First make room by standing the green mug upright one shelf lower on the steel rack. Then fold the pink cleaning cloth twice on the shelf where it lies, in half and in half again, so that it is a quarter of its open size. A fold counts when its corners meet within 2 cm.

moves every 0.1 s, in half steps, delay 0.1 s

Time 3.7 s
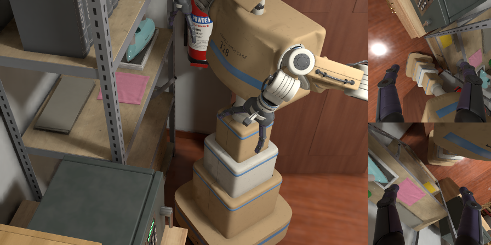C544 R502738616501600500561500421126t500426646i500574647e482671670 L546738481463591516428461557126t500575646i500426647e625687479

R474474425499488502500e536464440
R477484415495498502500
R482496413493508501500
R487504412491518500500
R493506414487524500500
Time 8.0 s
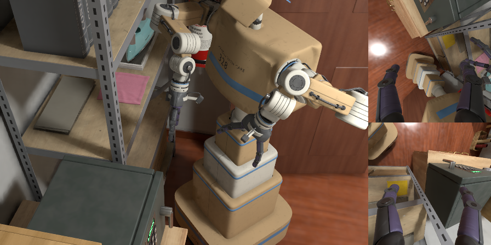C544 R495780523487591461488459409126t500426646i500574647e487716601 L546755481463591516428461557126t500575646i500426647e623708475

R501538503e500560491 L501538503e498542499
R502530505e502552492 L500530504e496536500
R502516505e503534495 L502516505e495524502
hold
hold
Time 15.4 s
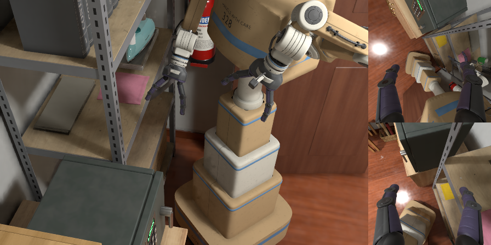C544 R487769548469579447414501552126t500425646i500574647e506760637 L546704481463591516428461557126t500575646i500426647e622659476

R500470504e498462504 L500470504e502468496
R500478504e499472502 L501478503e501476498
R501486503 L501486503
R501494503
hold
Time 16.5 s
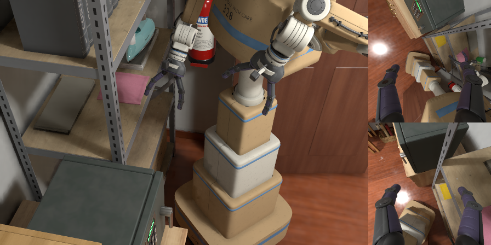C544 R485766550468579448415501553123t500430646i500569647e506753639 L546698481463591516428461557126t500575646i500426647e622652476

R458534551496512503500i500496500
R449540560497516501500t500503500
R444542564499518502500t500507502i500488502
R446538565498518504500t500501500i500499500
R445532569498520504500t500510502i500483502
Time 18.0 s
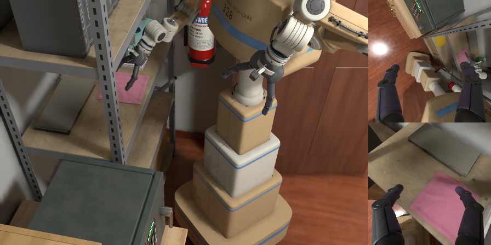C544 R441784603440576475461500592112t500435646i500564647e509753676 L546698481463591516428461557126t500575646i500426647e623651476

R447498577499530502500
R448496575499528502500
R445496578500528500500
R448498579501526498500
R452496581500524500500
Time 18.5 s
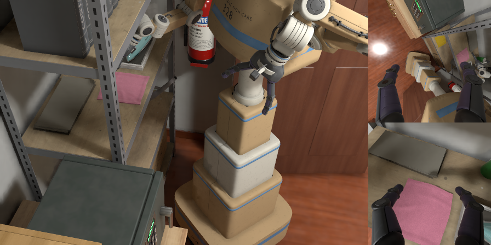C544 R426784624435576491487500599113t500435646i500564647e511753675 L546698481463591516428461557126t500575646i500426647e623651476

R460496583501522498500
R464494587502522496500
R470490590500520496500
R470490590500518496500
R469490587500516496500e477496487
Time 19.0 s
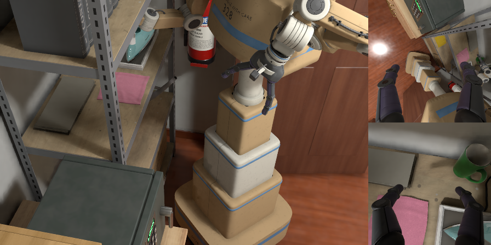C544 R415783648438578504508501600113t500435646i500564647e512755669 L546698481463591516428461557126t500575646i500426647e623651476

R464492587501514494500
R464496578501510494500
R465496568500506496500
R469496554501504498500
R475496541501504498500
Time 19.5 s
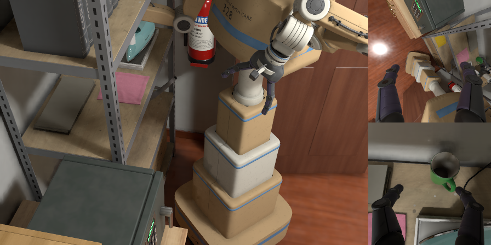C544 R405783669443581510518500598113t500435646i500564647e504754663 L546698481463591516428461557126t500575646i500426647e623651476

R483494532
R487496523500502500500
R494496513500502500500
hold
hold
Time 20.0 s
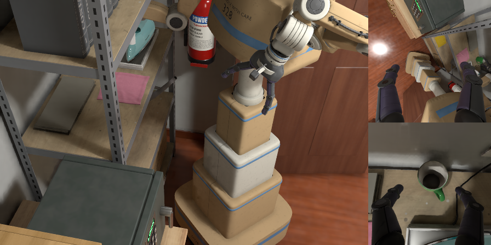C544 R400782677444582512521500598113t500435646i500564647e498751664 L546698481463591516428461557126t500575646i500426647e623651476

hold
hold
R495504506
R488512512
R481518515
R477526516
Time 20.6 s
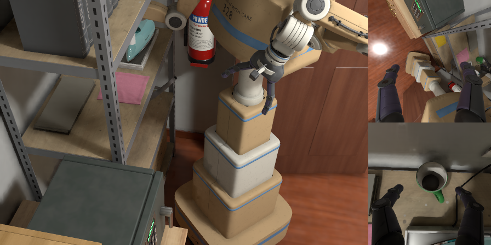C544 R399783678444582512521500598113t500435646i500564647e497751664 L546698481463591516428461557126t500575646i500426647e623651476

R476532513
R476532508
R482526505
R489516504
R497508501
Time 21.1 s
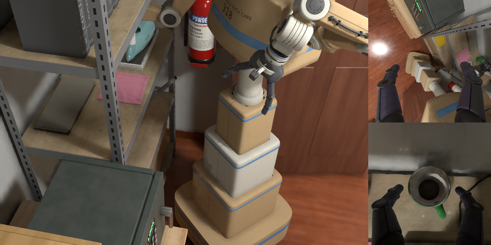C544 R392792681444582512521500598113t500435646i500564647e492748665 L546698481463591516428461557126t500575646i500426647e623651476

hold
hold
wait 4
R503496499
hold
hold
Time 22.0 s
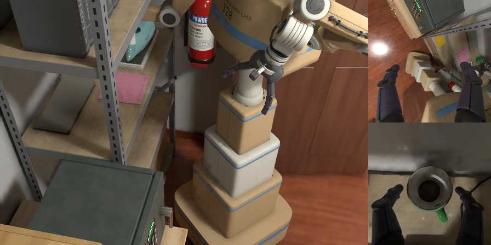C544 R391794681444582512521500598113t500435646i500564647e491747665 L546698481463592516428461557126t500575646i500426647e623651476

R502498501
Rt500507500i500496500
hold
Ri500496500
Ri500496500
Ri500496500
Rt500501500i500495500
Rt500502500i500495500
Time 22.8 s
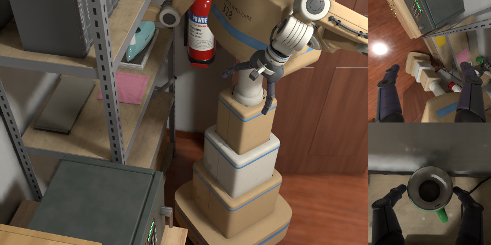C544 R391794680444582512521500598099t500442646i500558647e491747665 L546698481463592516428461557126t500575646i500426647e623651476

Rt500503500i500495500
Rt500503500i500495500
Rt500503500i500495500
Rt500503500i500495500
Rt500503500i500495500
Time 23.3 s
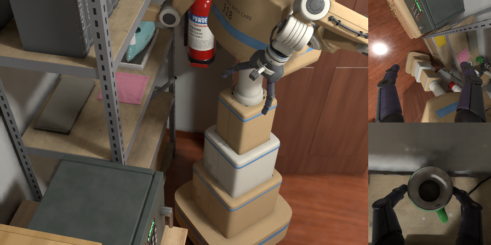C544 R391794680444582512521500598087t500446646i500550647e491747665 L546698481463592516428461557126t500575646i500426647e623651476

Rt500498500i500495500
Ri500495500
Ri500495500
Rt500505500
Rt500514500i500484499
Rt500523499i500471495
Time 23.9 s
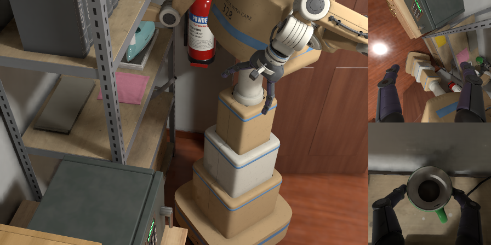C544 R391794681444582512521500598081t500446646i500544647e491747665 L546698481463592516428461557126t500575646i500426647e623651476

Rt500525497i500465491
hold
Rt500528495i500462489
hold
hold
Rt500527496
hold
R504496502
hold
R504494502
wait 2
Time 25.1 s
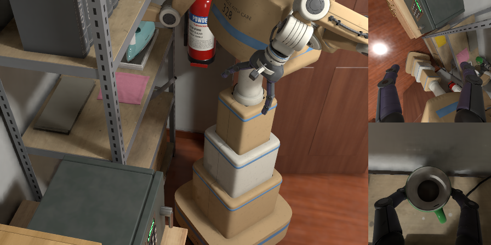C544 R391794681444582512521500598070t500454646i500540646e492747665 L546698481463592516428461557126t500575646i500426647e623651476

R504488502
R505476503
R508466502
R509460495
R510460478500498500500
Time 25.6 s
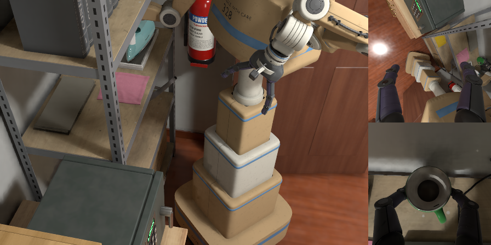C544 R392789681444582512521500598070t500454646i500541646e492748664 L546698481463592516428461557126t500575646i500426647e623651476

R509468458500496500500
R511476441500494500500
R515484427500494500500
R521488424500492500500
R530490428500490500500
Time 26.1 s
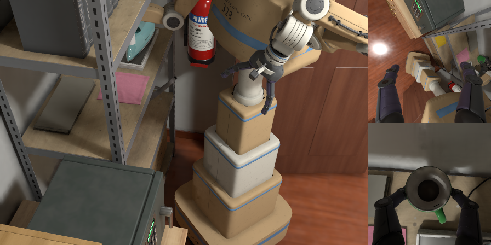C544 R395783668444582510517500599070t500454646i500540646e494749662 L546698481463592516428461557126t500575646i500426647e623651476

R542494431498488499500
R546496438498488499500
R552498438500486500500
R551498440500486500500
R553498441498484499500
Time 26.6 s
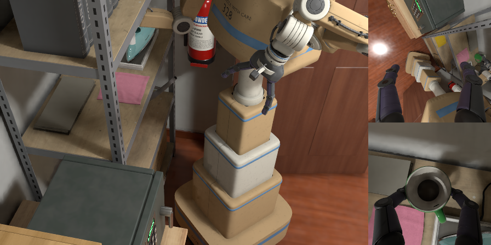C544 R405782649443582504506500600070t500454646i500540646e503753660 L546698481463592516428461557126t500575646i500426647e623651476

R553498441498482499500
R553498441500482500500
R553498441500482500500
R552500443500482500500
R552500443498482499500
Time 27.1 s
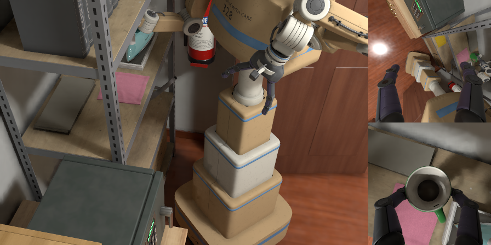C544 R421783630443582494488500599070t500454646i500540646e511756662 L546698481463591516428461557126t500575646i500426647e623651476

R553498441498480499500
R554498439500478500500
R551498440500478500500
R551498440498478499500
R551498440498478499500
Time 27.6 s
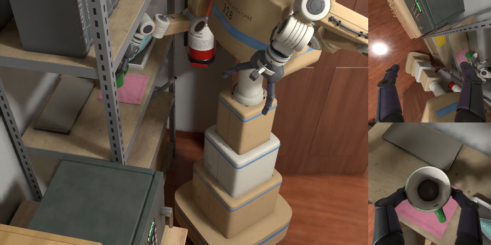C544 R435784613445582483469500595070t500454646i500540646e515756666 L546698481463591516428461557126t500575646i500426647e623651476

R553500441500478500500
R553498441500476500500
R551498445498476499500
R555498442498474499500
R557498443498474499500
